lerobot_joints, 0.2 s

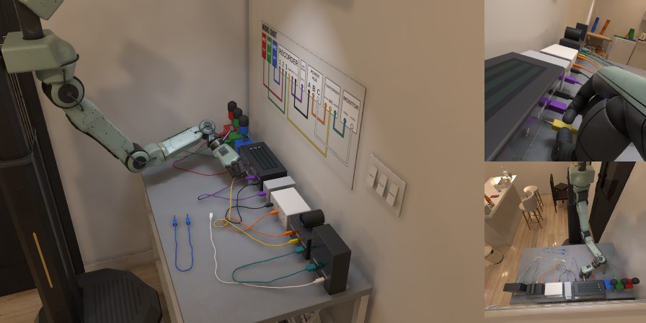R joints -17 25 75 -56 -90 107, 721 -14 827, 42 -24 -88, -1 -97 26, 0, tips 23 42 128, 25 67 131, 8 54 76, -13 52 67. Torso joints 601. Base. Camera 211 -1566 1894, 26 81 -52, 95 -32 -1
{"j1.pos": -16.6, "j2.pos": 25.5, "j3.pos": 74.8, "j4.pos": -56.5, "j5.pos": -90.3, "j6.pos": 107.3, "grip.pos": 0, "thumb_x.pos": 23.1, "thumb_y.pos": 41.7, "thumb_z.pos": 128.4, "index_x.pos": 24.5, "index_y.pos": 67.2, "index_z.pos": 130.6, "middle_x.pos": 8.2, "middle_y.pos": 54.3, "middle_z.pos": 76.0, "ring_x.pos": -13.3, "ring_y.pos": 51.9, "ring_z.pos": 67.1, "t1.pos": 601.3, "forward.pos": 0.0, "left.pos": 0.0, "turn_left.pos": 0.0}

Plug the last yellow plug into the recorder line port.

{"j1.pos": -16.6, "j2.pos": 25.7, "j3.pos": 74.3, "j4.pos": -56.5, "j5.pos": -90.2, "j6.pos": 107.4, "grip.pos": 0, "thumb_x.pos": 25.2, "thumb_y.pos": 56.7, "thumb_z.pos": 121.4, "index_x.pos": 28.5, "index_y.pos": 51.2, "index_z.pos": 119.7, "middle_x.pos": 8.3, "middle_y.pos": 53.5, "middle_z.pos": 76.6, "ring_x.pos": -13.3, "ring_y.pos": 51.9, "ring_z.pos": 67.0, "t1.pos": 601.4, "forward.pos": 0.0, "left.pos": 0.0, "turn_left.pos": 0.0}
